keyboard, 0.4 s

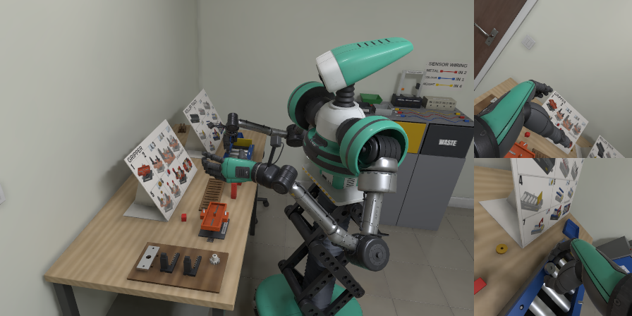R -28 762 1542, 0 100 0, -10 0 99, 33, tips 15 23 124, 24 70 125, 6 72 125, -10 41 60, -22 41 54. L -27 460 896, -36 10 93, 93 2 36, 96, tips 15 12 123, 21 -106 124, 4 -106 125, -13 -107 122, -28 -104 102. Base. Camera 1686, 1 47 88, 100 -3 0

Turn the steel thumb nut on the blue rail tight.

R> f1 w1 q28 ring 0 0 4 little 0 -1 3
